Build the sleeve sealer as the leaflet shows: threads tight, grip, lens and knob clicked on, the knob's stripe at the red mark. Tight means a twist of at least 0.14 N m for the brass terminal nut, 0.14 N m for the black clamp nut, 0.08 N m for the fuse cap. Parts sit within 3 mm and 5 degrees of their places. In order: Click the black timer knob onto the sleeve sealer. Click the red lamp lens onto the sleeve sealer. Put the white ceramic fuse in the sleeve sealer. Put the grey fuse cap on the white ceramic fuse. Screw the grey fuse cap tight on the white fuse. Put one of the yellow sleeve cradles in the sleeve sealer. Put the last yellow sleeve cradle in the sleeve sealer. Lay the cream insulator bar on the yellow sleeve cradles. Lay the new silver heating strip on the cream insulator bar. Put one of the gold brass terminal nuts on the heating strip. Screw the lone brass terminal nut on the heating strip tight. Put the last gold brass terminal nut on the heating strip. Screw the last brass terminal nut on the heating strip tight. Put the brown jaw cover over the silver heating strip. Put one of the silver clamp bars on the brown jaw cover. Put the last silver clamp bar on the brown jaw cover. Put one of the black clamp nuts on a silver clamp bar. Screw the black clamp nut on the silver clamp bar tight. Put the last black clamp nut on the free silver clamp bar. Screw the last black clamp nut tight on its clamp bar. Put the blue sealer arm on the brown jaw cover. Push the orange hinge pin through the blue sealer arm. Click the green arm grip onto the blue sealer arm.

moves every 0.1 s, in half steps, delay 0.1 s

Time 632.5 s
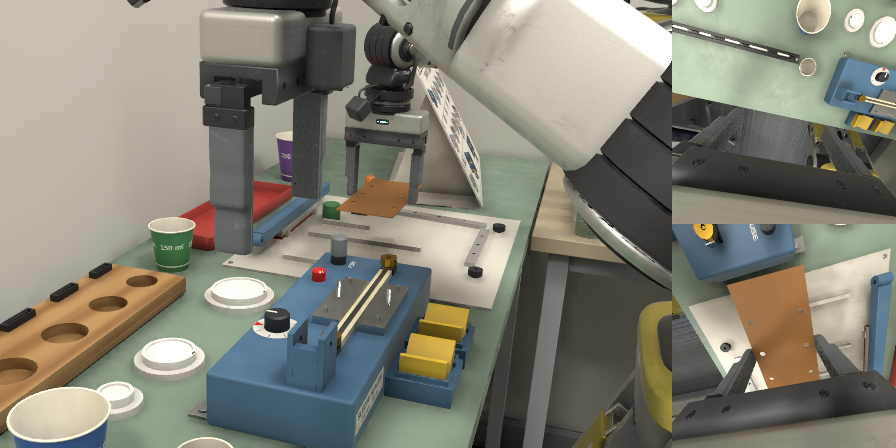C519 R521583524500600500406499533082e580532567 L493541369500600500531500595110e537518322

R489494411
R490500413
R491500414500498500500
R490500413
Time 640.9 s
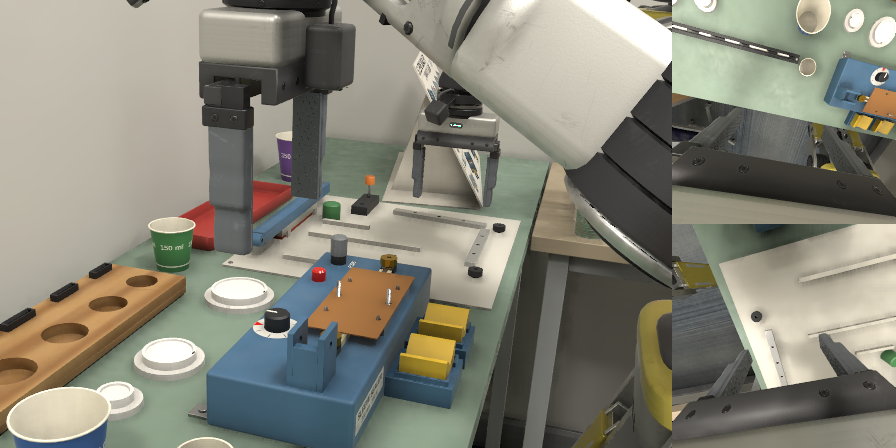C519 R549585532500600500405500531094e611528570 L493541369500600500531500595110e537518322

R553534570
R544540558
R533552537
R519552519
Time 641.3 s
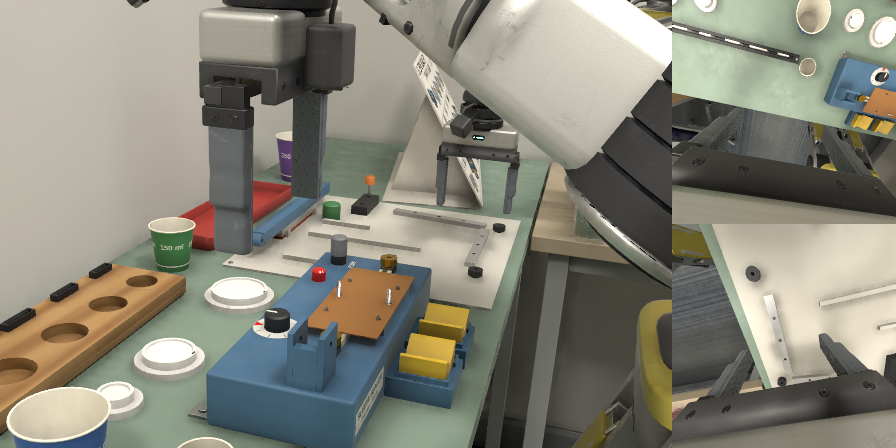C519 R560593546500600500405500531094e628523565 L493541369500600500531500595110e537518322

R513542507
R507528501
R502516499
R498506501
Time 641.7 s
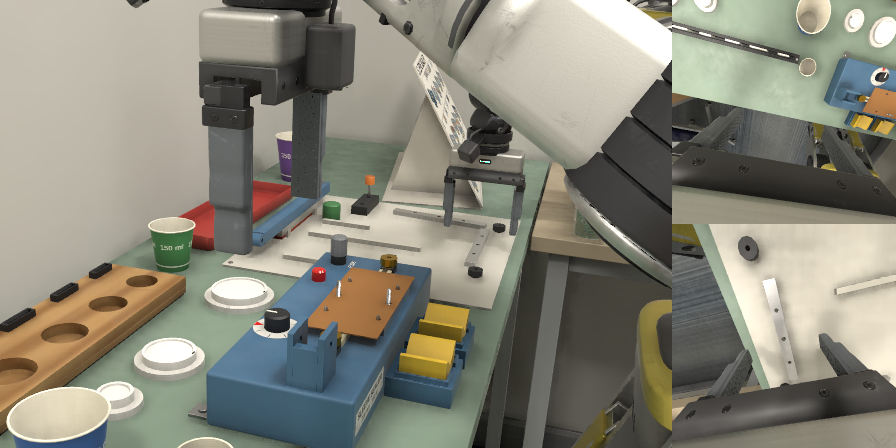C519 R563602549500600500405500531094e629522565 L493541369500600500531500595110e537518322

hold
hold
hold
R499508498500500500460
R499514498500500500460
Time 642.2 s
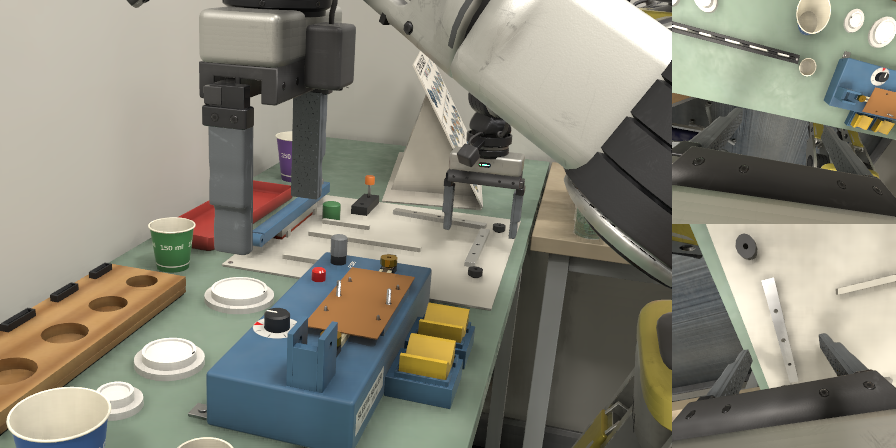C519 R563603549500600500405500531094e628523565 L493541369500600500531500595110e537518322

R502516499500500500460
R502516499500502500472
R500516500
R499514498500500500500
